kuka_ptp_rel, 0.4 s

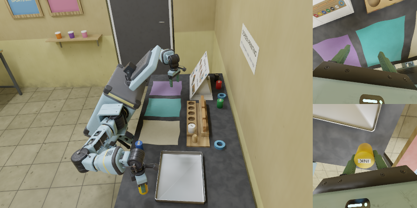R joints 126 110 -77 107 94 -104 -27, 291 -617 112, 0 0 -100, 42 -91 0, 48. L joints 156 63 -100 121 -67 99 28, 414 294 181, 0 0 -100, -50 -87 0, 84. Torso joints 306. Base. Camera 530 -1290 1112, -14 80 -58, 99 12 -9

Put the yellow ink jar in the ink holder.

R: PTP_REL {A1 -7.58, A2 -4.03, A3 9.62, A4 5.87, A5 4.34, A6 -0.61, A7 4.93}
R: GRIP(38.0)
L: PTP_REL {A1 0.13, A2 -0.09, A3 0.11, A4 -0.09, A5 0.13, A6 0.14, A7 0.04}
SET_torso({t1 -1.2})
